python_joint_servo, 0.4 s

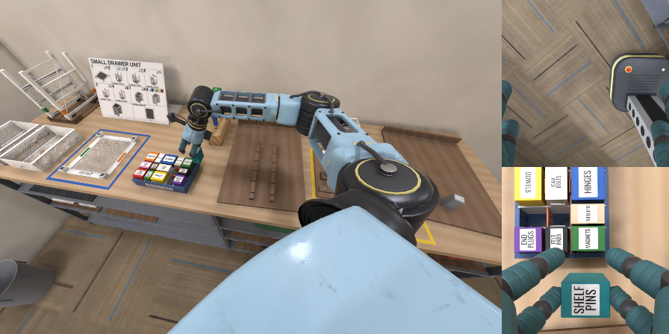R joints 72 47 -76 93 -105 67 -83, 584 -170 939, 34 26 -91, 61 -79 0, 31, tips 19 -24 131, 19 24 131, -19 25 131, -19 -25 131. L joints 3 104 18 105 -70 106 -70, 377 425 1143, 0 0 -100, 0 -100 0, 112, tips 19 66 131, 19 -66 131, -19 -66 131, -19 66 131. Torso joints 706. Base. Head -41 53. Camera 109 -49 1398, 45 -40 -80, -66 -75 0
right.servo_j([1.257, 0.818, -1.319, 1.615, -1.836, 1.163, -1.448])
right.gripper.move(0.031)
right.move_thumb(0.019, -0.024, 0.131)
right.move_index(0.019, 0.024, 0.131)
right.move_middle(-0.019, 0.025, 0.131)
right.move_ring(-0.019, -0.025, 0.131)
left.servo_j([0.050, 1.821, 0.315, 1.835, -1.221, 1.845, -1.224])
left.gripper.move(0.112)
left.move_thumb(0.019, 0.066, 0.131)
left.move_index(0.019, -0.066, 0.131)
left.move_middle(-0.019, -0.066, 0.131)
left.move_ring(-0.019, 0.066, 0.131)
torso.move(0.706)
base.move(0.000, 0.000, 0.000)
head.move(-0.724, 0.921)

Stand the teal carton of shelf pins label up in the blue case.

right.servo_j([1.288, 0.457, -1.369, 1.372, -1.939, 1.165, -1.326])
right.move_middle(-0.019, -0.009, 0.116)
right.move_ring(-0.019, 0.009, 0.116)
left.servo_j([0.053, 1.819, 0.315, 1.837, -1.221, 1.847, -1.223])
head.move(-0.721, 0.920)
